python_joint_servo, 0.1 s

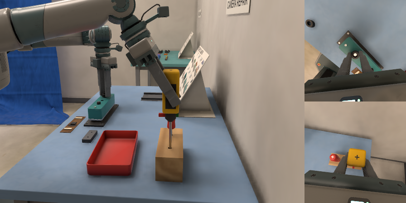R joints 102 54 -91 64 -98 72 -160, 809 -566 211, 52 -9 -85, -17 -99 0, 42. L joints 92 11 -86 92 91 -94 124, 586 -42 86, 0 0 -100, 69 -73 0, 29. Torso joints 571. Camera 695 -1205 402, 8 95 -30, 100 -9 0
right.servo_j([1.788, 0.946, -1.583, 1.120, -1.718, 1.251, -2.784])
right.gripper.move(0.042)
left.servo_j([1.598, 0.187, -1.498, 1.601, 1.596, -1.643, 2.172])
left.gripper.move(0.029)
torso.move(0.571)

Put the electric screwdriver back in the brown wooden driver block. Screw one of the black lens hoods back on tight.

right.servo_j([1.741, 0.963, -1.592, 1.152, -1.730, 1.201, -2.760])
right.gripper.move(0.032)
left.servo_j([1.593, 0.187, -1.499, 1.598, 1.594, -1.643, 1.516])
left.gripper.move(0.000)
